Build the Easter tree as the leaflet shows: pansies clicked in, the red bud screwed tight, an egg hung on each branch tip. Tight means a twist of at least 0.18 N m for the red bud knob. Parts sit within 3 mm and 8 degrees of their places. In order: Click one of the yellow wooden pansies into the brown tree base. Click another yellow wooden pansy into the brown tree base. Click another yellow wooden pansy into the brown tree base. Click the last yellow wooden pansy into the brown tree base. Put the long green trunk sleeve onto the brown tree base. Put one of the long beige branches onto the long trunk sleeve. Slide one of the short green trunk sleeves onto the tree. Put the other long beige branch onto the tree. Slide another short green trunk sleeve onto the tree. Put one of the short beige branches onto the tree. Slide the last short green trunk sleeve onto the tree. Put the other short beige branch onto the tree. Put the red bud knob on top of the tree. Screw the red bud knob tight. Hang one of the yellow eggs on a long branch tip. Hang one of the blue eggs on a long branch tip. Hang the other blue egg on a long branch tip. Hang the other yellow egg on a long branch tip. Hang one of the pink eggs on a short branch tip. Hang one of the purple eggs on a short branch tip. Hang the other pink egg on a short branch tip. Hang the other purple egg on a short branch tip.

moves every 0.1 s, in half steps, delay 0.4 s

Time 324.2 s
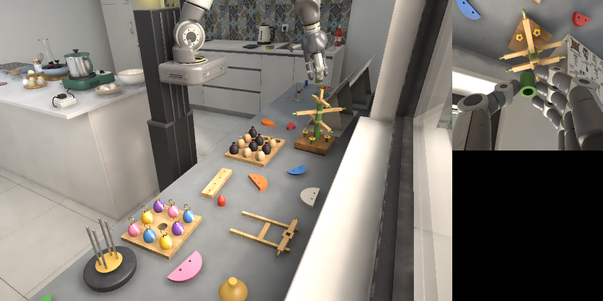C529 R593581549527596505511492599023t500476675i530518677m500522678r470519677e504456583

R509508508
R506504505
hold
R500500500
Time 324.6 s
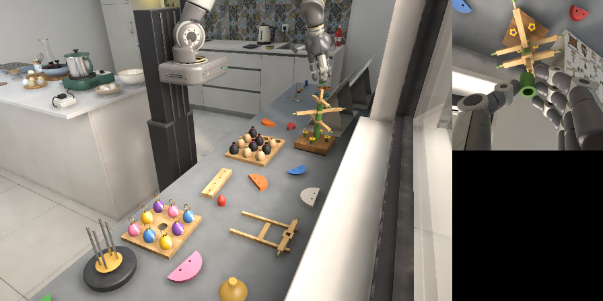C529 R598583554528596505511492599023t500476675i530518677m500522678r470519677e507458585

hold
hold
R500502500
R501506502
R501510502
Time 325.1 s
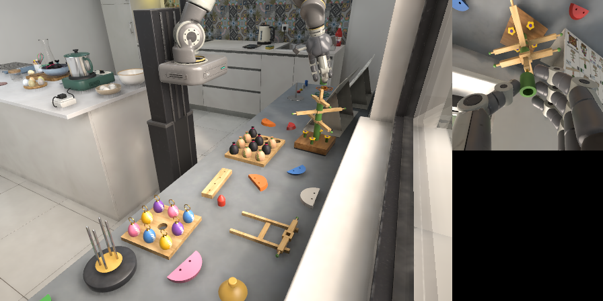C529 R599584554528596505511492599023t500476675i530518677m500522678r470519677e508458585

R501514502
R501516502
R500518500
R499518498
R499518498
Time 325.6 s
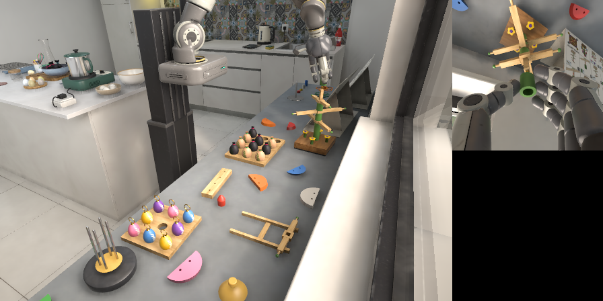C529 R599585554528596505511492599023t500476675i530518677m500522678r470519677e509459585

R499518498
R498518501
R498516501
R500514500
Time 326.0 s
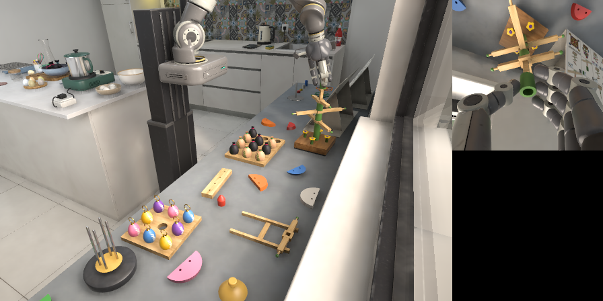C529 R599590554528596505511492599023t500476675i530518677m500522678r470519677e512461585

R500510500
R500506500
hold
hold
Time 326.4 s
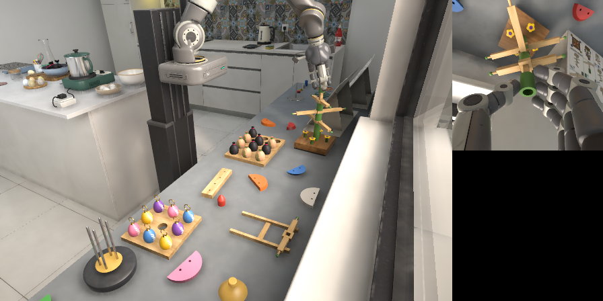C529 R599593555528596505511492599023t500476675i530518677m500522678r470519677e514462585

hold
R502502499
R502506499
R502510499
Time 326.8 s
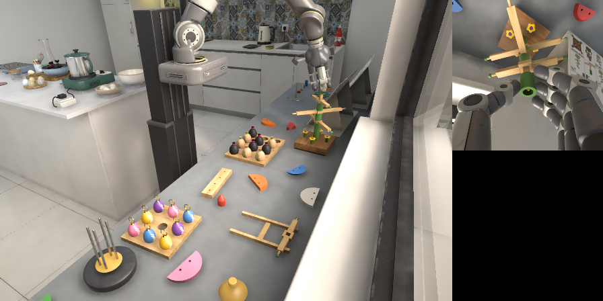C529 R599594555528596505511491599023t500476675i530518677m500522678r470519677e514462585

R500516500
R500518500
R500520500
R500516500
R501514502
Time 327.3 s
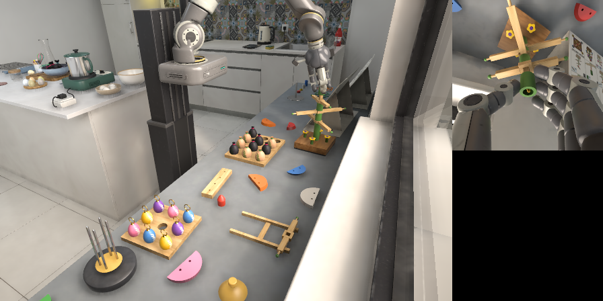C529 R599597555528596505511491599022t500477675i530518677m500522678r470519677e515463584

R500512500
R500510500
hold
R500502500
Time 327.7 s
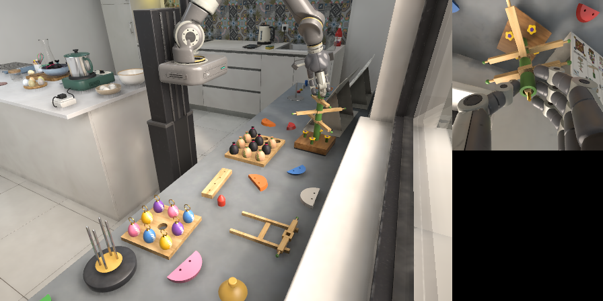C529 R599600555528596505511491599022t500477675i530518677m500522678r470519677e517464584

hold
hold
Rt500501500m500497499
Rt500499500m500499500
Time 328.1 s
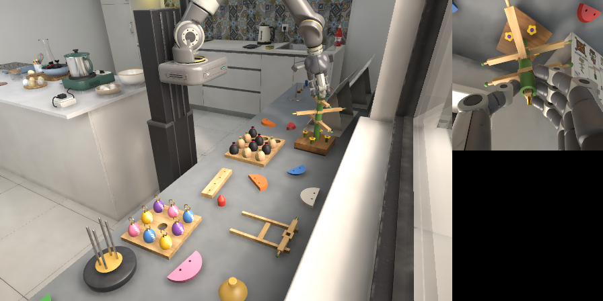C529 R599602555528596505511492599022t500477675i530518677m500522678r470519677e518465584

Rt500498500i500502500m500502500r500502500
Rt500497500i500503500m500503500r500503500
Rt500496500i500505500m500504500r500505500
Rt500493500i500510500m500507500r500509500
Ri500509501r500509501
Ri500507501
Ri500504501
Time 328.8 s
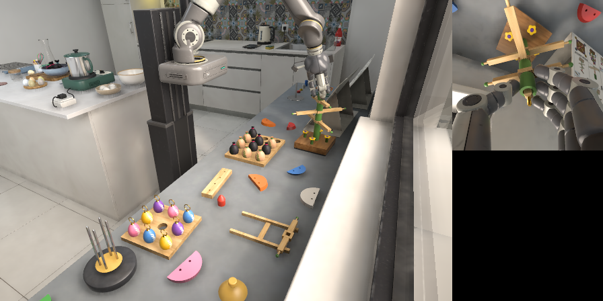C529 R599602555528596505511492599028t500474675i530521677m500525678r470521677e518465584

Rt500498500
Rr500501500
hold
hold
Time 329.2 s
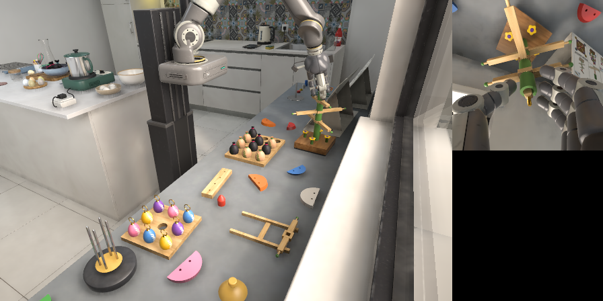C529 R599602555528596505511491599039t500468675i530529678m500531678r470530678e518465584

R494498499
R488494501
R477490502
R464486504
R451480504
R443478500
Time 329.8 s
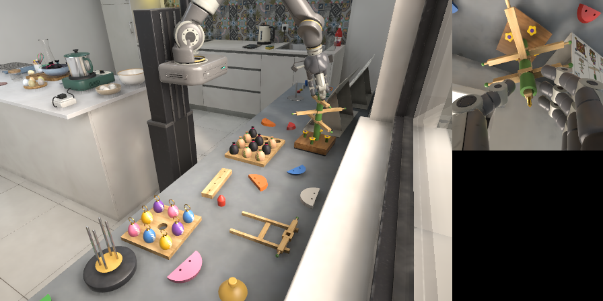C529 R598601555528596505511491599041t500467675i530530678m500531678r470531678e517464584

R439484475500506503500
R441494447498510504500
R447500428499514506500
R449502418499516506500
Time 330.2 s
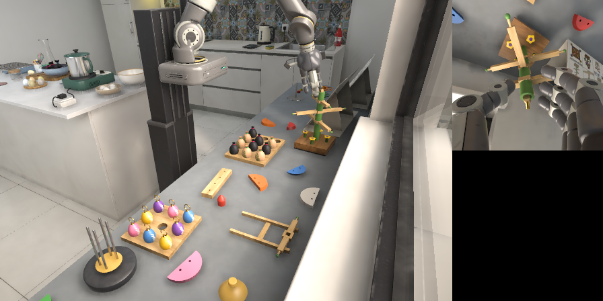C529 R588597556528596505511492599041t500467675i530530678m500531678r470531678e509458583

R452504411499516506500
R456504410499518506500e506502471
R462510411498522507500e514508472
R468516412499526506500e524516475
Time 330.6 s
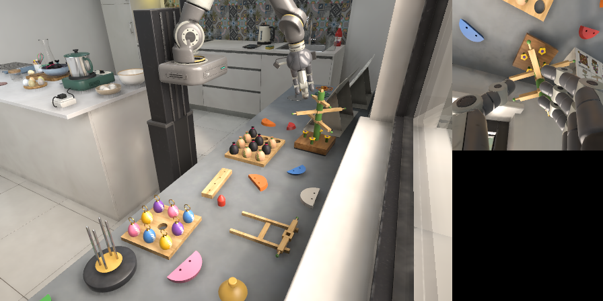C529 R574597539526597501522493597041t500467675i530530678m500531678r470531678e504456579

R475522412501530504500e534522475
R481524414501534504500e541528475
R489530421501536504500e545532474
R495534426501536502500
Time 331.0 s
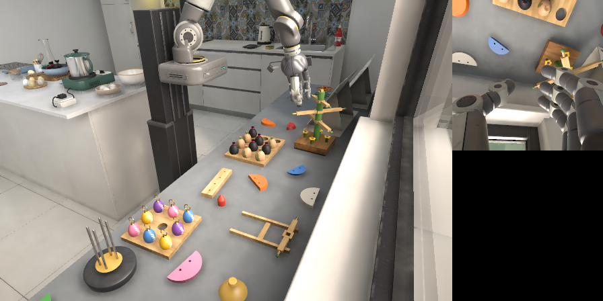C529 R566599522522598498537494593041t500467675i530530678m500531678r470531678e507457573

R497538432501536502500
R497536435501536502500
R494534435501536502500
R493534433501536502500
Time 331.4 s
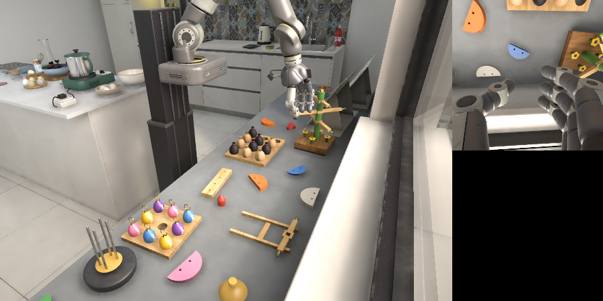C529 R563605504518598494561494579041t500467675i530530678m500531678r470531678e517465566

R496534434501536502500
R497532435501536502500
R497532435501536502500
R495532432501536502500
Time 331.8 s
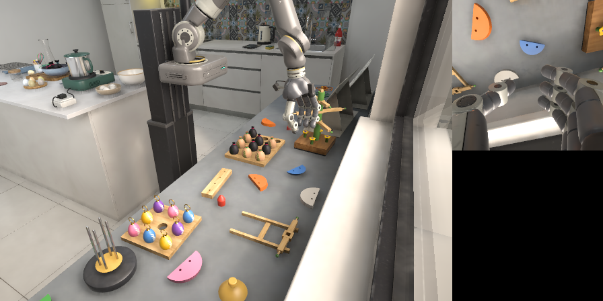C529 R561613489514599491580494559041t500467675i530530678m500531678r470531678e526474559

R495532432503536500500
R494532435503534500500
R494532435501534502500
R493534433501536502500
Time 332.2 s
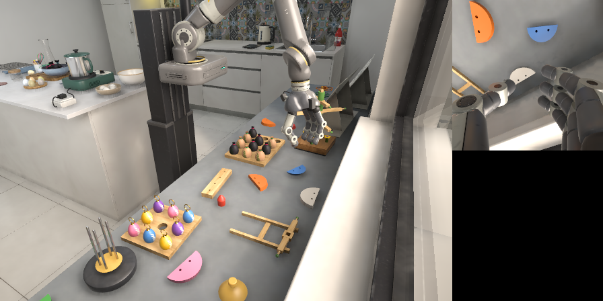C529 R560621474509599489594495535041t500467675i530530678m500531678r470531678e534486552

R488538429503536500500
R483540426502536499500
R477538422502536499500
R474538425503534498500
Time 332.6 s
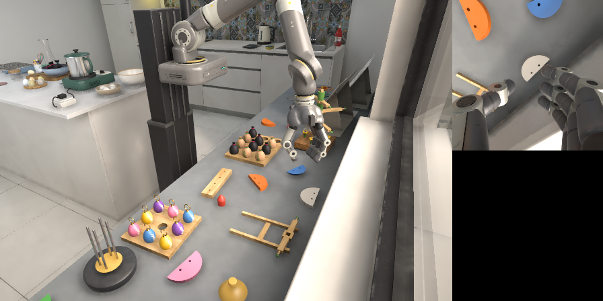C529 R558629458505599490600496504041t500467675i530530678m500531678r470531678e538498542

R471536427503532498500e479552431
R469534428503530498500e473550433
R471532434503528498500e473550440
R474530442503524498500
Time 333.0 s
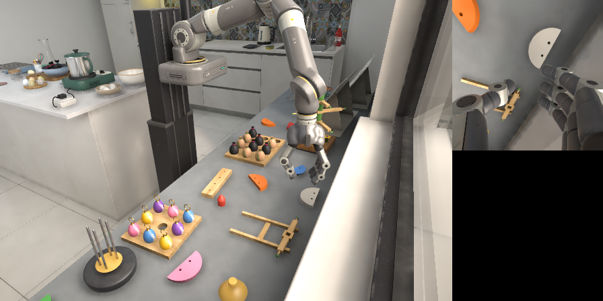C529 R554637443503600492598496480041t500467675i530530678m500531678r470531678e538512529

R480528453502520499500
R483530460502516499500
R490534473500510497500
R493534483499504498500
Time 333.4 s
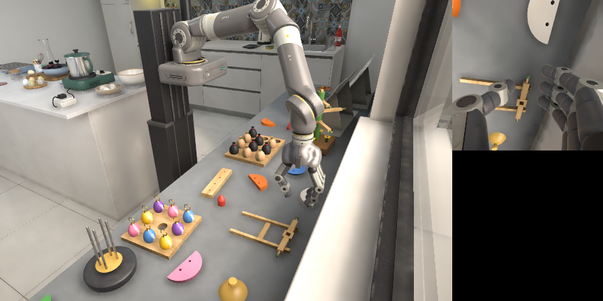C529 R547644429502600494591496460041t500467675i530530678m500531678r470531678e532523516

R496530491
R498524497
R499516498
R499510496
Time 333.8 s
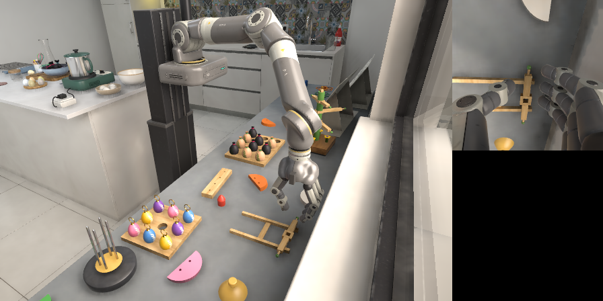C529 R544651422502600495588496452041t500467675i530530678m500531678r470531678e528532509

hold
hold
hold
R503500500500504500500t500503500i500495500m500495500r500496500
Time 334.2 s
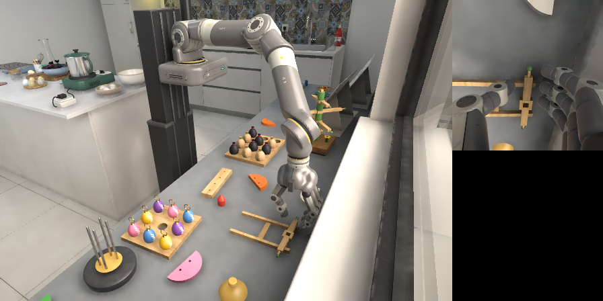C529 R544656421502600495588496452041t500467675i530530678m500531678r470531678e527536508

R503502500500508500500t500504500r500495500
R502504499500506500500i500495500m500495500
R502504499t500504501i500495500m500495500r500495500
R500506500t500504501m500496500r500496500
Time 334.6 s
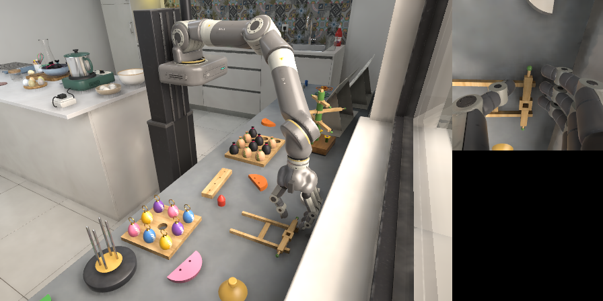C529 R544656421502600495587496451040t500467675i530530678m500530678r470530678e527536508

R500508500t500504500
R500510500t500502500r500499500
R499510498t500505498i500497499m500497499r500497499
R499510498t500502500i500499500m500499500r500499500
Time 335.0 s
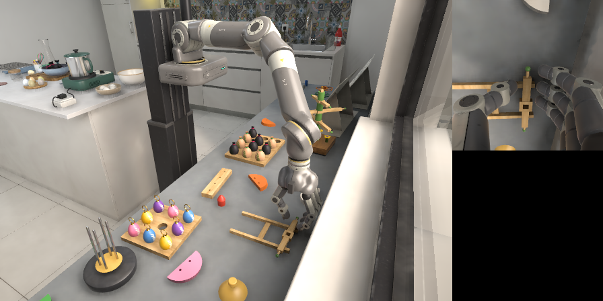C529 R545657421502600495586496449028t500472676i530523678m500524678r470524678e527537508

R500510500t500504499i500498500m500498500r500498500
R501510502t500500501i500501500m500501500r500501500
R501508502m500501500r500501500
R500504500
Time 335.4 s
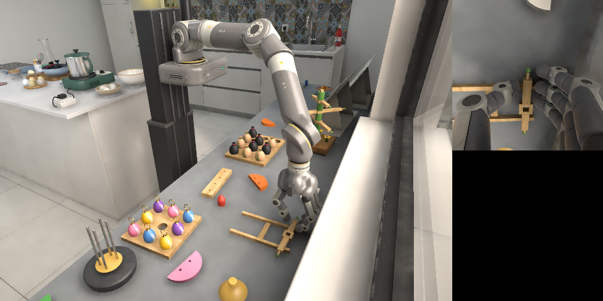C529 R544659421502600495586496449023t500475675i530521678m500522678r470522677e526539507

R500502500
hold
hold
hold
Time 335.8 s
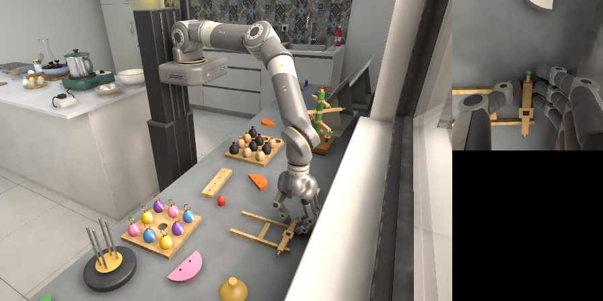C529 R545661421502600495586496449024t500475676i530522678m500522678r470523678e526540507

Rt500506500i500495500m500495500r500496500
R500502500
hold
Rt500506500i500495500m500495500r500496500
Rt500506500i500495500m500495500r500496500
Rt500501500m500499500r500496500
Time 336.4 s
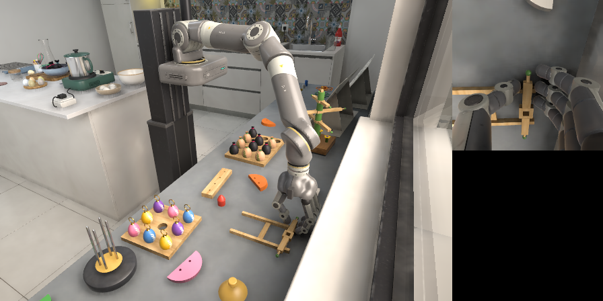C529 R545661421502600495586496449018t500478676i530519678m500520678r470520678e526541507

Ri500495500m500500499r500501500
Rt500505498i500499500m500497499r500499500
Rt500509497i500499499m500495499r500498499
Rt500512495i500498498m500494498r500495498
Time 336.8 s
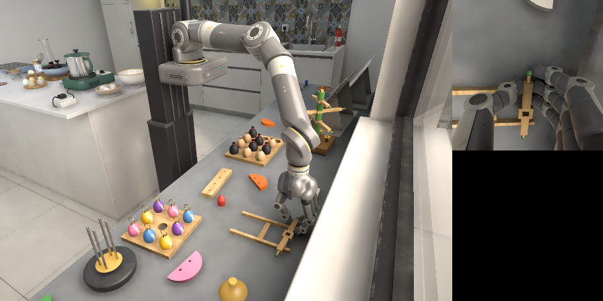C529 R545661421502600495586496449013t500482677i530515678m500517679r470517678e526541507

Rt500511496i500497498m500494498
Ri500496498m500493498
hold
hold
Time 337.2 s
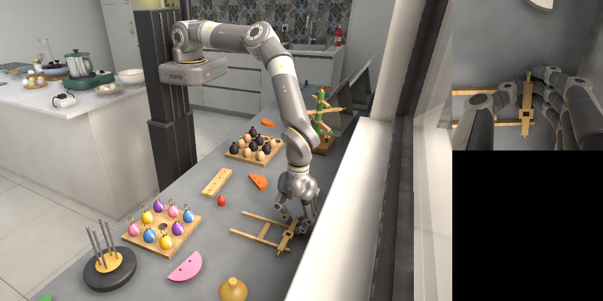C529 R545661421502600495586496449012t500483676i530515678m500518679r470518678e526541507

R498498501
R498494501
R498490501
R500486500
R500484500
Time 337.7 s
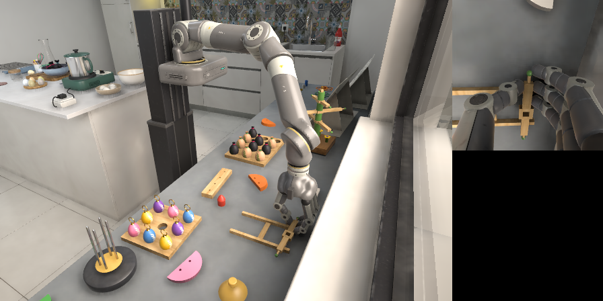C529 R544661421502600495586496449011t500483676i530515678m500517679r470517678e526540507

R497482500
R496480501
R498484501
hold
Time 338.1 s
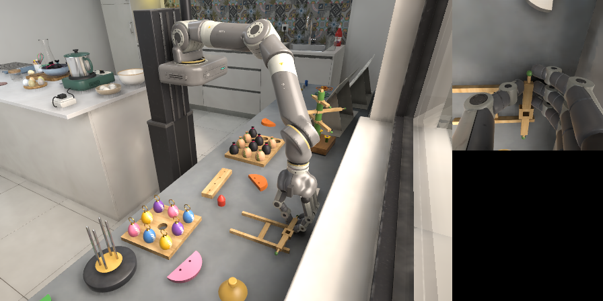C529 R544658421502600495586496449011t500483676i530515678m500517679r470517678e527538508

R498498501
hold
hold
R498496504
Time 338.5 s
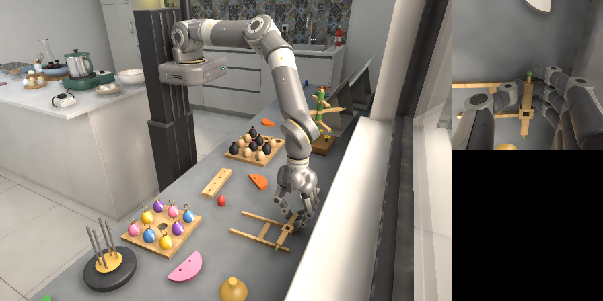C529 R544655421502600495586496449011t500483676i530515678m500517679r470517678e527536508

R495490506500498500500
R491478512500496500500
R486468518499492498500
R482458523499490498500
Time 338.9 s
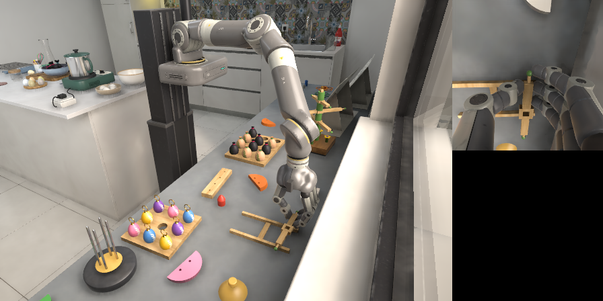C529 R544655422502600495586496449011t500483676i530515678m500517679r470517678e527535509

R478450531499488498500
R477440539500484497500
R478434551500480497500e498412534
R488434558500474500500e497414540
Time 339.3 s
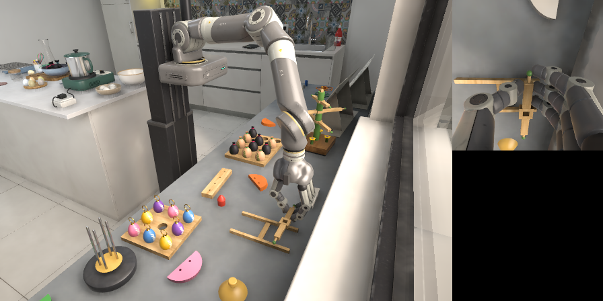C529 R540647426504600494589494454011t500483676i530515678m500517679r470517678e529526512

R499440566500468500500e500422544
R510448567501464502500
R513456565501464502500
R515458564501464502500
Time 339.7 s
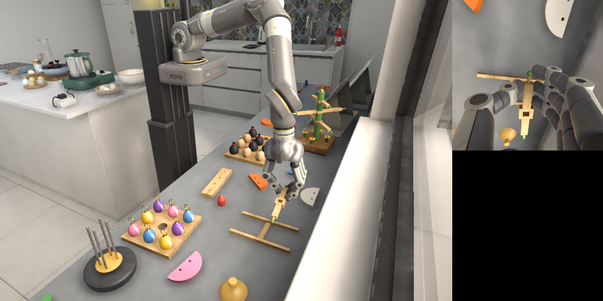C529 R537635436507600494594492468011t500483676i530515678m500517679r470517678e529507520

R515456564503464500500
R516454563503464500500
R516456563501464502500
R518456561501464502500
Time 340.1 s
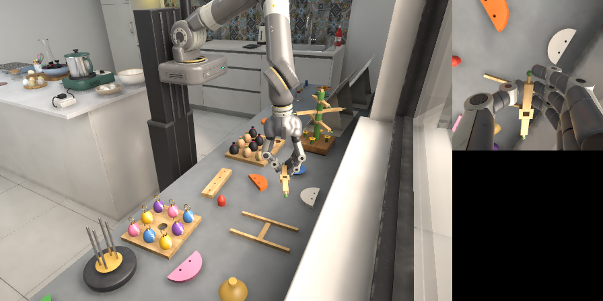C529 R539624451508600495600492495011t500483676i530515678m500517679r470517678e530493531

R517456560501464502500
R515456561501464502500
R515456564501464502500
R516456563501464502500
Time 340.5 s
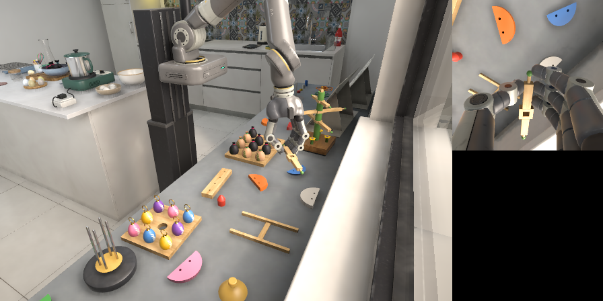C529 R543614464509600498597492522011t500483676i530515678m500517679r470517678e527482541

R518456561503464500500
R517456564502464499500e464460539
R517458567500466500500e462460540
R520460567501466502500
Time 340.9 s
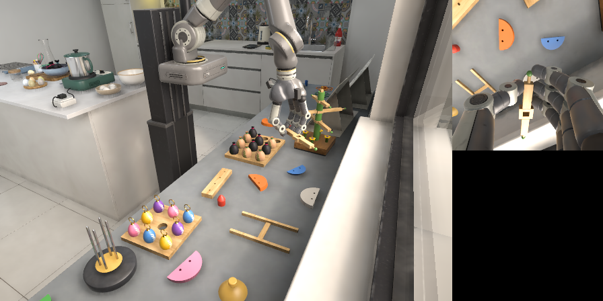C529 R547604478508600500587492548011t500483676i530515678m500517679r470517678e523473552

R523462565501464502500
R525468561501464502500t500509497m500493497r500495498
R526472563502464499500
R526478565502464499500
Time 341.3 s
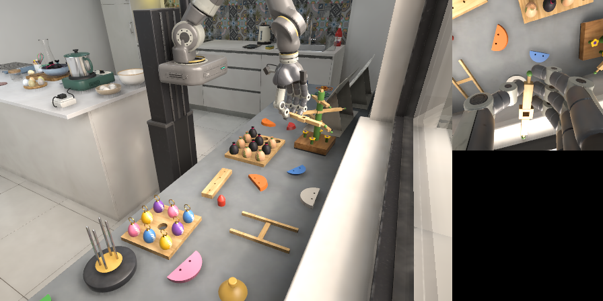C529 R551595493508600503571492570011t500483676i530515678m500517679r470517678e515464561

R527480567501464502500
R531482566501464502500
R536486565500466500500
R536492565500466500500
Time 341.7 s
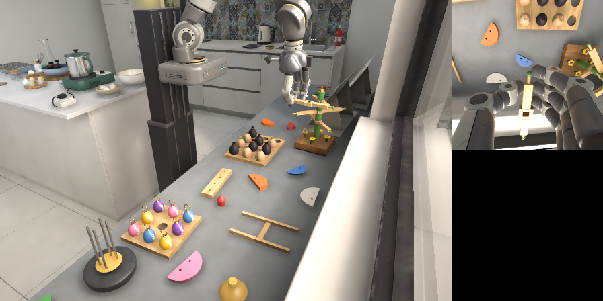C529 R557589507507600505549492587011t500483676i530514678m500517678r470517677e509459568

R537496564502466499500
R537498560502466499500
R533498558502468499500
R529500553500472500500
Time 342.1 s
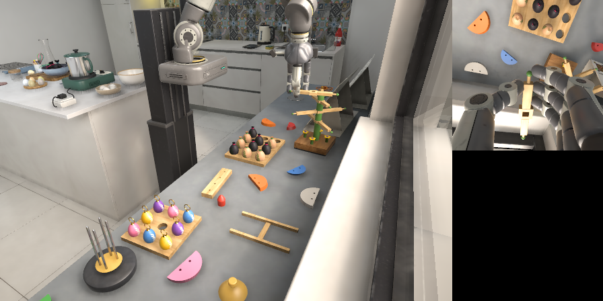C529 R565586523505600507521492598011t500483676i530514678m500517678r470517677e507457574

R530500550500474500500
R526500545502476499500
R525500544502480499500
R522500541500484500500
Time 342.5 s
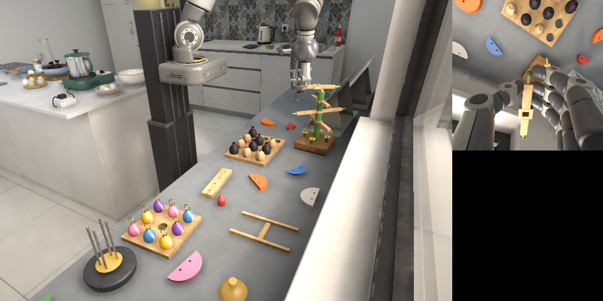C529 R572585534503600508500492600011t500483676i530514678m500517678r470517677e507457578

R526502538500486500500
R525504531
R522506523
R519506519
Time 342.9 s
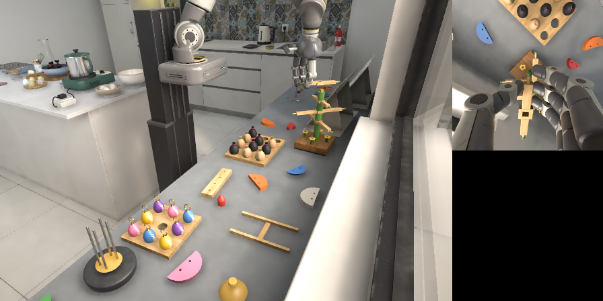C529 R578586545502600509483492598011t500483676i530514678m500517678r470517677e509458580

R516504515
R510504510500498500500
R505502506
R502500503
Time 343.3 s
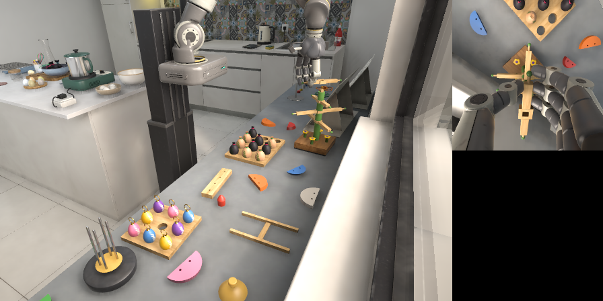C529 R583587550502600509481492598011t500483676i530514678m500517678r470517677e511460583

hold
hold
hold
R500502500
